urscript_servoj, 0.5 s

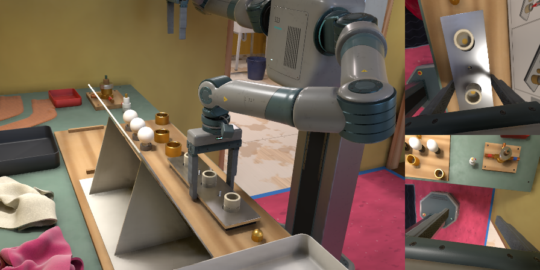R joints 62 87 -28 133 -67 115 -130, 335 -457 303, 0 0 -100, 0 -100 0, 128. L joints 75 55 -89 122 77 -85 -21, 493 277 31, 0 0 -100, 100 4 0, 94. Torso joints 705. Base. Camera 895 1105 567, -37 -84 -39, -92 39 4
servoj([1.0798, 1.5191, -0.4905, 2.3135, -1.1648, 2.0093, -2.2694]) # right
rq_move(0) # right
servoj([1.3097, 0.9646, -1.5601, 2.1240, 1.3374, -1.4779, -0.3618]) # left
rq_move(68) # left
set_torso([0.705])
set_base([0.000, 0.000, 0.0000])

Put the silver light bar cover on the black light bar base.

servoj([1.0804, 1.5184, -0.4902, 2.3130, -1.1644, 2.0105, -2.2690]) # right
servoj([1.3055, 0.9616, -1.5632, 2.1192, 1.3324, -1.4739, -0.3714]) # left
rq_move(48) # left
